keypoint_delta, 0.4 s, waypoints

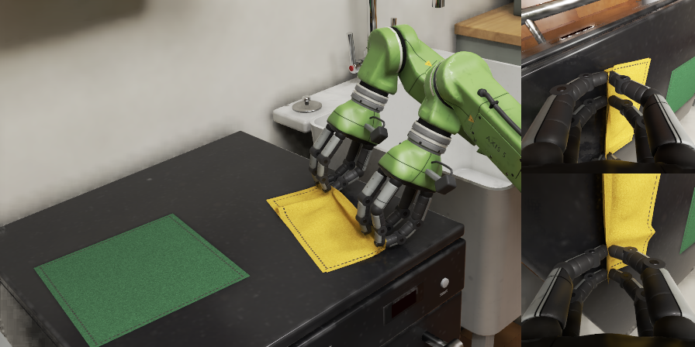R 62 580 1096, -50 85 -18, -80 -53 -28, 0, tips 18 -6 147, 18 8 146, -18 6 147, -18 -7 147. L 124 580 917, -50 85 -17, -80 -53 -28, 0, tips 19 4 147, 18 -8 146, -18 -7 147, -18 8 147. Camera 1452, -4 45 89, 100 10 0

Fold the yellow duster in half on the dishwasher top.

R502494501518510506496498498t500486498i500512499m500513499r500488498 L501493500497499499520511506t500516499i500488500m500487499r500512499
